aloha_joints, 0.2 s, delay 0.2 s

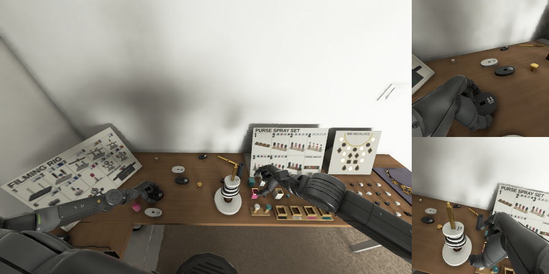R joints 47 55 -63 127 43 -56 73, 399 -101 1002, -5 46 -89, 99 12 0, 43, tips 15 7 125, 15 86 125, 7 44 74, -10 40 66, -22 39 59. L joints -12 68 -34 93 -61 1 163, 337 374 775, 13 -52 -85, -97 -23 0, 36, tips 16 -10 124, 15 -80 126, 6 -44 74, -10 -40 66, -22 -39 60. Torso joints 396. Base. Head 15 42. Camera 71 22 1495, 72 20 -66, 26 -97 0
[-0.215, 1.179, -0.597, 1.617, -1.066, 0.023, 2.852, 0.38, 0.016, -0.010, 0.124, 0.015, -0.080, 0.126, 0.006, -0.044, 0.074, -0.010, -0.040, 0.066, -0.022, -0.039, 0.060, 0.816, 0.965, -1.099, 2.218, 0.754, -0.971, 1.273, 0.45, 0.015, 0.007, 0.125, 0.015, 0.086, 0.125, 0.007, 0.044, 0.074, -0.010, 0.040, 0.066, -0.022, 0.039, 0.059, 0.396, 0.000, 0.000, 0.000, 0.264, 0.724]

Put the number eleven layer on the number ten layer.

[0.145, 1.415, -1.037, 1.871, -0.566, -0.187, 2.576, 0.20, 0.017, -0.032, 0.122, 0.017, -0.060, 0.122, 0.006, -0.044, 0.070, -0.010, -0.040, 0.062, -0.020, -0.039, 0.056, 0.815, 0.966, -1.099, 2.219, 0.754, -0.971, 1.274, 0.45, 0.016, 0.007, 0.125, 0.015, 0.087, 0.125, 0.007, 0.044, 0.074, -0.010, 0.040, 0.066, -0.021, 0.039, 0.059, 0.396, 0.000, 0.000, 0.000, 0.266, 0.724]
